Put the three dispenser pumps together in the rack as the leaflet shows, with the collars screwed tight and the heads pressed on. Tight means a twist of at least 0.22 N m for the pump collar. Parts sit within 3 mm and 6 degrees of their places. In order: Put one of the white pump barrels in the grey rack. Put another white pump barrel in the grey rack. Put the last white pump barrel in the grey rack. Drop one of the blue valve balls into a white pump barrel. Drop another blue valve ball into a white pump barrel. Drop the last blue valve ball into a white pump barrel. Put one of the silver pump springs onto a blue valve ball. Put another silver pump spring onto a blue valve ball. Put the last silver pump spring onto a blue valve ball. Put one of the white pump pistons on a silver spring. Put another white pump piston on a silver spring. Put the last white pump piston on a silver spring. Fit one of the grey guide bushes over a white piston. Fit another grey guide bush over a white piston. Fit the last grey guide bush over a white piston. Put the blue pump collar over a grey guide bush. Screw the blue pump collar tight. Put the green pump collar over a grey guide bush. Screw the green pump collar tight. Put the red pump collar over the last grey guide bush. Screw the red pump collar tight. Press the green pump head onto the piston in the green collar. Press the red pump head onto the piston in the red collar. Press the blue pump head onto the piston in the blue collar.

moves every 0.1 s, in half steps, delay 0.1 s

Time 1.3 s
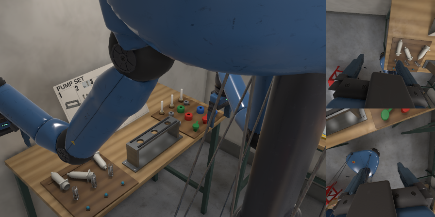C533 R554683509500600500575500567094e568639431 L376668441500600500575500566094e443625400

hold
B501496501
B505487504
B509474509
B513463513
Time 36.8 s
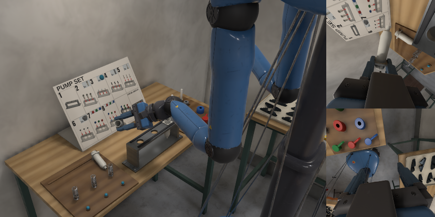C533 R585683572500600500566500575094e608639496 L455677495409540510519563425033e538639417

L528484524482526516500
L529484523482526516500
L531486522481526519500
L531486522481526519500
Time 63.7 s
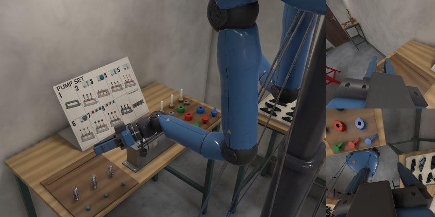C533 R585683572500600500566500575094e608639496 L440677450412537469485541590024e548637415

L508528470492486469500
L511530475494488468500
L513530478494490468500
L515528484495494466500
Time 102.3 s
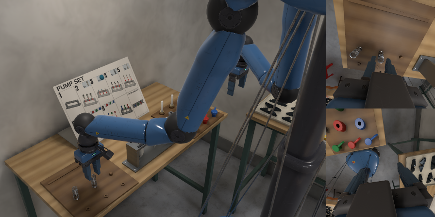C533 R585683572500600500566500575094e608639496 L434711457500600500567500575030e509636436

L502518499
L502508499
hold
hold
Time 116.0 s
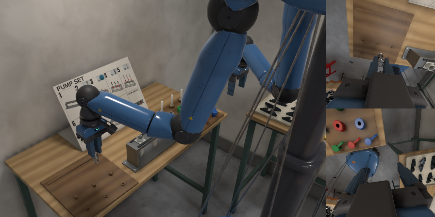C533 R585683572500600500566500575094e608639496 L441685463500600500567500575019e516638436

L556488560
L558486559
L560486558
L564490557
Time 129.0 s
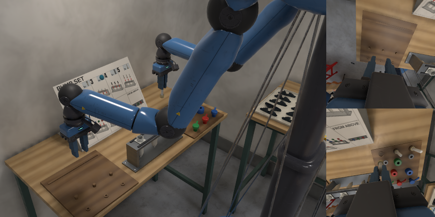C533 R497683576500600500566500575011e565627534 L425683458500600500567500575030e502634437

R479484424
R476488423
R476490423
R475490424
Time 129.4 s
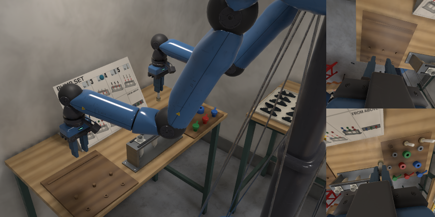C533 R492680559500600501566499575011e565629527 L425683458500600500567500575030e502634437

R476490423
R476490423
R476490431
R480490438
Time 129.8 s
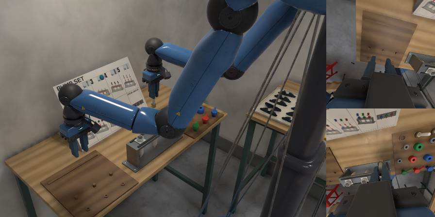C533 R486678543500600501566499575011e563629521 L425683458500600500567500575030e502634437

R485492452
R488494467
R494498485
R499500496
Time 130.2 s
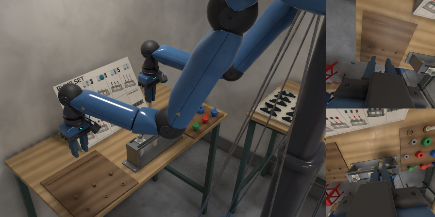C533 R484677535500600501566499575011e562629519 L425683458500600500567500575030e502634437

hold
hold
R494498482
R490498460
R487498438
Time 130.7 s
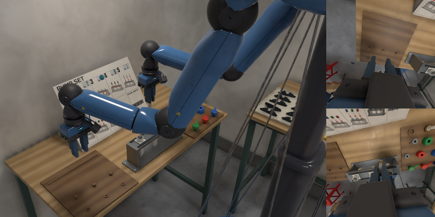C533 R483677533500600500566500575011e561629517 L425683458500600500567500575030e502634437

R483498423
R481500417
R484500417
R485500425
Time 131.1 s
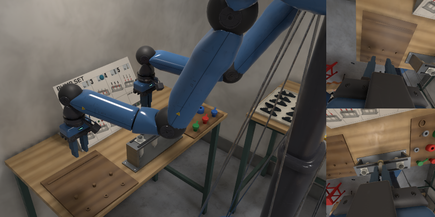C533 R479677516500600501566499575011e559628511 L425683458500600500567500575030e502634437

R484498435
R488498442
R488498449
R490504460
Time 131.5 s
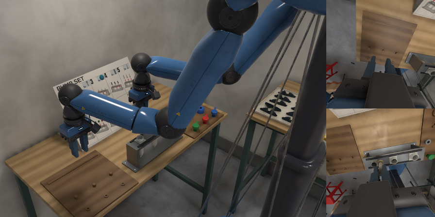C533 R476677502500600501566499575011e556626506 L425683458500600500567500575030e502634437

R493510470
R498516484
R499516496
R500510500
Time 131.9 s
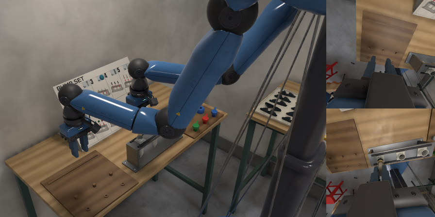C533 R475679496500600500566499575011e555625505 L425683458500600500567500575030e502634437

hold
hold
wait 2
R500502500
R500504500
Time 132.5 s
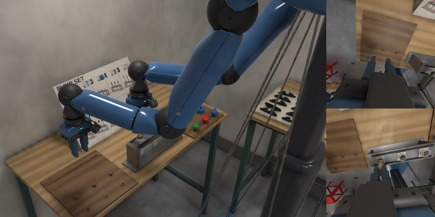C533 R475680496500600500566500575011e555625505 L425683458500600500567500575030e502634437

R500506500
R502506499
R502506499
R500508500
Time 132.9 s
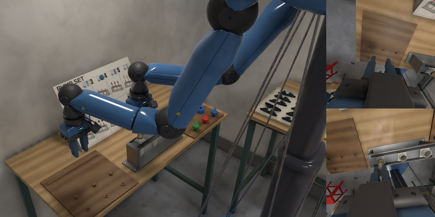C533 R475682496500600500566500575011e555625505 L425683458500600500567500575030e502634437

R500508500
R500508500
R500508500
R500508500
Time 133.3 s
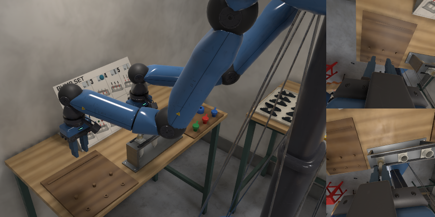C533 R475684496500600500566500575011e555625505 L425683458500600500567500575030e502634437

R500508500
R500508500
R500508500
R502508499
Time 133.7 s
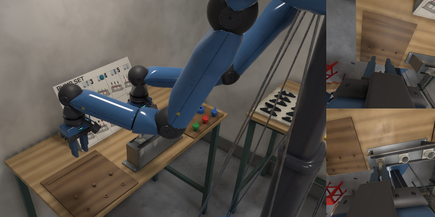C533 R475686496500600500566500575011e554625505 L425683458500600500567500575030e502634437

R502506499
R500506500
R500506500
R500506500
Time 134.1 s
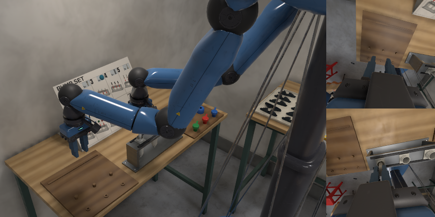C533 R475687496500600500566500575011e554625505 L425683458500600500567500575030e502634437

R500506500
R500504500
R500502500
hold
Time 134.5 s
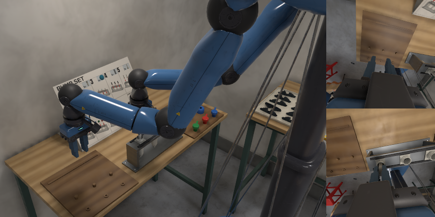C533 R475688496500600500566500575011e554625505 L425683458500600500567500575030e502634437

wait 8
R500502500500500500515
hold
hold
hold
hold
